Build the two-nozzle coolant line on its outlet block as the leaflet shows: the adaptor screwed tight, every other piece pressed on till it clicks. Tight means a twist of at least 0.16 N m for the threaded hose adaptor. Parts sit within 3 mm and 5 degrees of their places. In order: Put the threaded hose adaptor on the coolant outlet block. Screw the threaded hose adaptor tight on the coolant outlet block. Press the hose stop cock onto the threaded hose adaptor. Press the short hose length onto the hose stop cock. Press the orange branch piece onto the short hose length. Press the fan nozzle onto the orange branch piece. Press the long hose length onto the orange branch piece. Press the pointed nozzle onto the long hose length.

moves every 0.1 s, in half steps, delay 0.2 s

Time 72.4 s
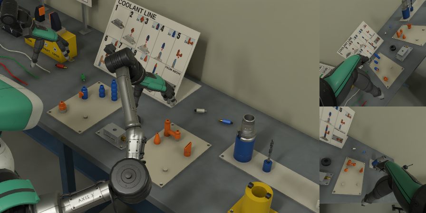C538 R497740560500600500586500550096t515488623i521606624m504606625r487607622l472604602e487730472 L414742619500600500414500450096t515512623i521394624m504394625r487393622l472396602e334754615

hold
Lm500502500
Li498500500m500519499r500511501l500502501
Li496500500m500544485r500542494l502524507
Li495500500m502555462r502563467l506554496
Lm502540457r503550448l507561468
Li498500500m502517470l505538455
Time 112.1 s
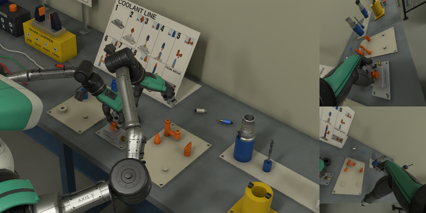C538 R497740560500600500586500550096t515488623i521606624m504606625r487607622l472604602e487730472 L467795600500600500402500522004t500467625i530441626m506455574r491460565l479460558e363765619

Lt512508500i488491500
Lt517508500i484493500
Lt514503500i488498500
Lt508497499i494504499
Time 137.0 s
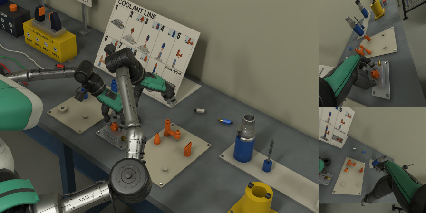C538 R497740560500600500586500550096t515488623i521606624m504606625r487607622l472604602e487730472 L467795601500600500402500522017t511476625i519430626m507457570r490460564l478460557e363766619

Lt502488498i501512498
Lt499490498i502511498
Lt498490498i503510498
Lt497490498i504510497
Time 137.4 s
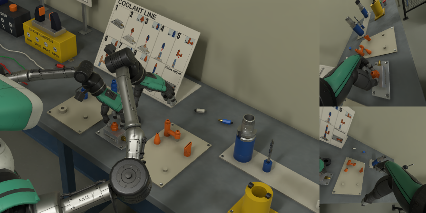C538 R497740560500600500586500550096t515488623i521606624m504606625r487607622l472604602e487730472 L467795601500600500402500522011t515472624i515435625m507457570r490460564l478460557e363766619

L500500500t496489498i504511497
Lt496488498i504512497
Lt497487498i504512497
Lt497486498i503513497
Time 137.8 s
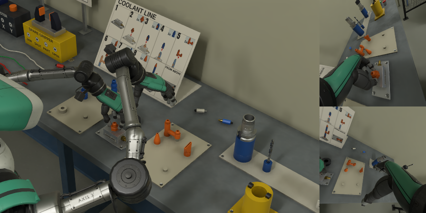C538 R497740560500600500586500550096t515488623i521606624m504606625r487607622l472604602e487730472 L467795601500600500402500522010t511471624i519436626m507457570r490460564l478460557e363766619

Li502513497
Lt501487499
Lt496499500i503501500
Lt494502500i504498500
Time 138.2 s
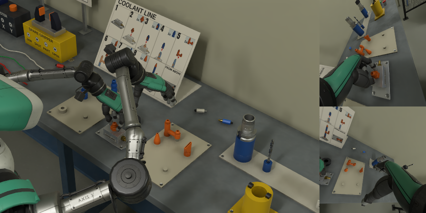C538 R497740560500600500586500550096t515488623i521606624m504606625r487607622l472604602e487730472 L467795600500600500402500522003t503466624i528440626m507457570r490460564l478460557e363766619

Lt495503500i503497500
Lt501506500i499495500
Lt509508500i492493500
Lt515508500i486493500
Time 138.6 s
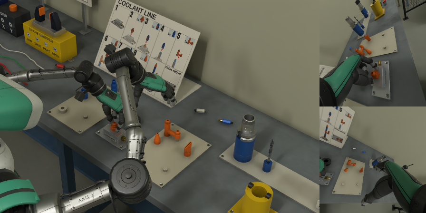C538 R497740560500600500586500550096t515488623i521606624m504606625r487607622l472604602e487730472 L467795601500600500402500522006t497468625i532438626m507457570r490460564l478460557e363766619

Lt514506500i486495500
Lt509499499i492501499
Lt504492499i497508499
Lt502488498i501513498
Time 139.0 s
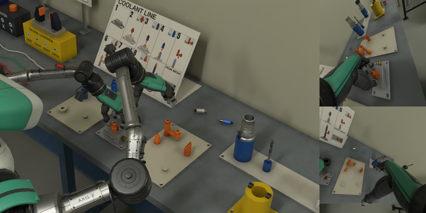C538 R497740560500600500586500550096t515488623i521606624m504606625r487607622l472604602e487730472 L467795601500600500402500522018t513476625i517430626m507457570r490460564l478460557e363766619

Lt499489498i502512498
Lt498490498
Lt497489498i503510498
Lt497489498i504511497
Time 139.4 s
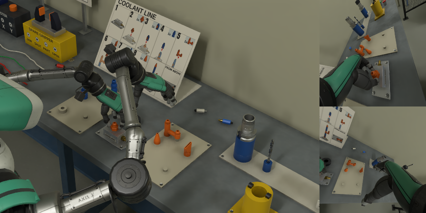C538 R497740560500600500586500550096t515488623i521606624m504606625r487607622l472604602e487730472 L467795601500600500402500522011t515472624i516435626m507457570r490460564l478460557e363766619

Lt496488498i504511497
Lt496487498i504512497
Lt497486498i503513497
Li503513497
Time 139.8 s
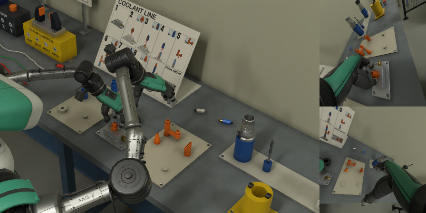C538 R497740560500600500586500550096t515488623i521606624m504606625r487607622l472604602e487730472 L467795601500600500402500522009t509471625i521436626m507457570r490460564l478460557e363766619

Lt500487498i501513497
Lt496498500i503502500
Lt495501500i503499500
Lt495503500i504498500
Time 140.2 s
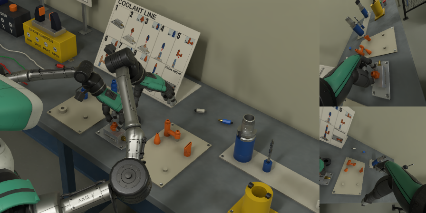C538 R497740560500600500586500550096t515488623i521606624m504606625r487607622l472604602e487730472 L467795601500600500402500522002t502466624i529441626m507457570r490460564l478460557e363766619

Lt499504500i501496500
Lt506507500i495493500
Lt513508500i488492500
Lt515507500i486494500
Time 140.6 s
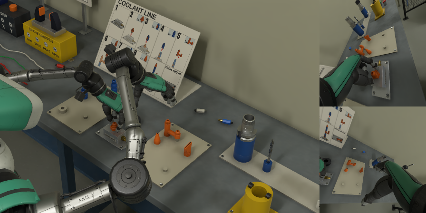C538 R497740560500600500586500550096t515488623i521606624m504606625r487607622l472604602e487730472 L467795601500600500402500522006t497468624i532438626m507457570r490460564l478460557e363766619

Lt511502499i490499499
Lt505495499i495506499
Lt502489498i499511498
Lt501488498i500512498
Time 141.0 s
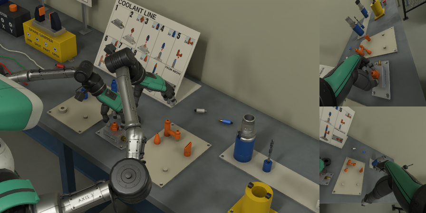C538 R497740560500600500586500550096t515488623i521606624m504606625r487607622l472604602e487730472 L467795601500600500402500522017t513476624i517431626m507457570r490460564l478460557e363766619

Lt499489498i502511498
Lt498489498
L500500500t496489498i504511497
Lt496488498i505511497
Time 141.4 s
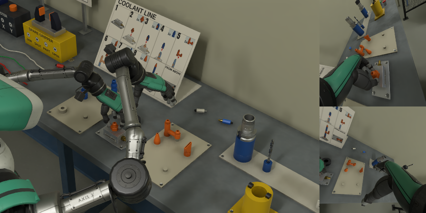C538 R497740560500600500586500550096t515488623i521606624m504606625r487607622l472604602e487730472 L467795601500600500402500522012t515472624i515435626m507457570r490460564l478460557e363766619

Lt496487498i505512497
Lt497486498i504512497
Lt498486498i502513497
Lt499487498i501513497
